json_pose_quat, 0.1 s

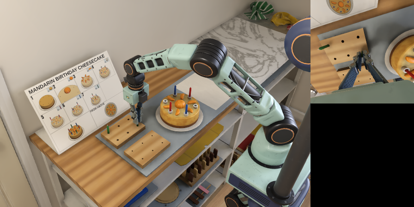R 562 162 74, 0 0 -100, -1 -100 0, 8. Base. Camera -165 855 1016, 51 -57 -65, -74 -67 1
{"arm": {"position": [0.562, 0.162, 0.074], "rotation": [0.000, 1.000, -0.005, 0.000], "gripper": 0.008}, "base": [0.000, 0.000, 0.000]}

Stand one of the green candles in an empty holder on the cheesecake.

{"arm": {"position": [0.562, 0.162, 0.086], "gripper": 0.000}}
